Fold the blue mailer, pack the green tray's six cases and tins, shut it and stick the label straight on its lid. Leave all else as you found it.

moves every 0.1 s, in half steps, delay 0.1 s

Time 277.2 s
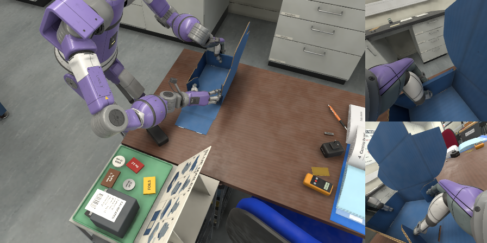C553 R517746475533544584593501464096t515494624i521605624m504607625r487607621e433694395 L538746524527594480451496413004t515474622i523454624m504455625r488455620e473718572

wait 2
Li497511495m502510494
Ri500501500 Li497513493m502512492r500499501
hold
Rt501499499 Li497512494m502510493r501502499
Li498511495m501509494
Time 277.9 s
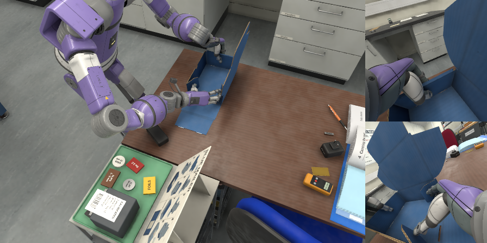C553 R517746475533544584593501463096t516493624i521605624m504607625r487607621e433694395 L538746524527594480451496413004t514474622i521454624m504455624r488455621e473718572

Rm499500500
Li498513494m501511494r499498501
Rt500499500 Lt499477492i494514493m500509495r499498501
hold
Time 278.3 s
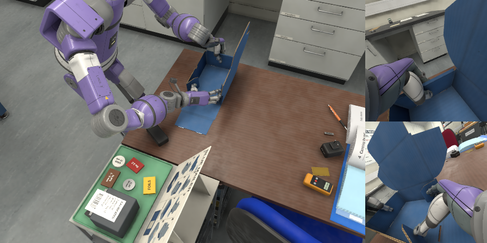C553 R517746475533544584593501464096t516493623i521606624m504607625r487607621e433694395 L538746524527594480451496413004t515474622i524454624m505456624r488456620e473718572

Li498511495m500507496r501502499
hold
Rm501499500
Li496512494m499506496
Lt500477492i495513493m499507496r499499500
